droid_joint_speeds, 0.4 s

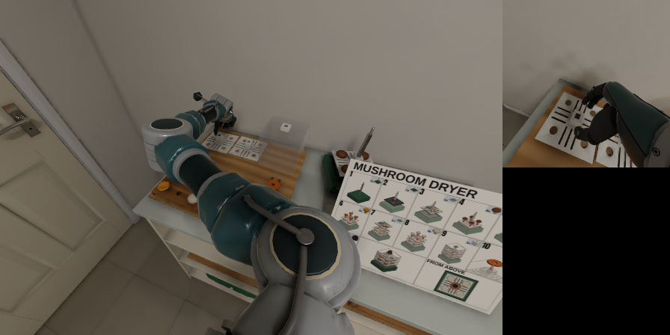R joints 84 23 104 60 -71 -39 1, 505 -730 98, 35 1 -94, 2 -100 -1, 45, tips 15 17 124, 24 77 125, 6 77 125, -10 40 66, -21 39 60. Torso joints 736. Base. Head -68 45. Camera 85 -81 610, 26 -65 -71, -93 -37 0

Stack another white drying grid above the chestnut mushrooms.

[-0.06, 0.07, 0.06, -0.14, 0.09, 0.05, 0.01, 0.53, 0.000, 0.000, 0.000, 0.000, 0.000, 0.000, 0.000, 0.000, 0.000, 0.000, 0.000, 0.000, 0.000, 0.000, 0.000, 0.000, 0.000, 0.000, 0.000, 0.00, 0.00]
